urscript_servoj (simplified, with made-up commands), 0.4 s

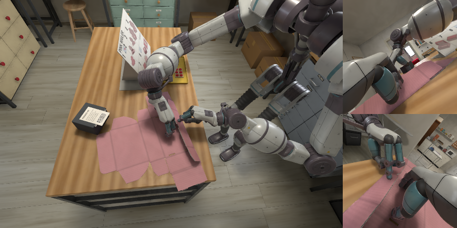R joints 69 32 -47 97 79 -78 -45, 677 -44 843, 0 0 -100, 0 100 0, 77, tips 21 10 153, 29 106 154, 5 108 154. L joints 27 29 -37 128 -16 -33 39, 603 -14 871, 64 -33 -70, -62 32 -72, 0, tips 30 -54 100, 25 -62 154, 8 -54 93. Torso joints 458. Base. Camera 885 335 1574, -30 -48 -83, -89 45 6
right: servoj([1.1983, 0.5626, -0.8259, 1.6899, 1.3724, -1.3596, -0.7827])
right: rq_move(90)
right: set_thumb([0.021, 0.010, 0.153])
right: set_index([0.029, 0.106, 0.154])
right: set_middle([0.005, 0.108, 0.154])
left: servoj([0.4641, 0.5060, -0.6393, 2.2270, -0.2787, -0.5818, 0.6793])
left: rq_move(255)
left: set_thumb([0.030, -0.054, 0.100])
left: set_index([0.025, -0.062, 0.154])
left: set_middle([0.008, -0.054, 0.093])
set_torso([0.458])
set_base([0.000, 0.000, 0.0000])

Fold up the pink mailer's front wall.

right: servoj([1.1951, 0.5606, -0.8312, 1.6831, 1.3664, -1.3573, -0.7873])
right: rq_move(82)
right: set_thumb([0.021, 0.008, 0.153])
right: set_index([0.029, 0.108, 0.155])
right: set_middle([0.006, 0.109, 0.154])
left: servoj([0.4745, 0.5923, -0.6535, 2.3190, -0.1893, -0.6686, 0.6636])
left: set_index([0.024, -0.063, 0.154])
set_base([0.000, 0.000, -0.0005])
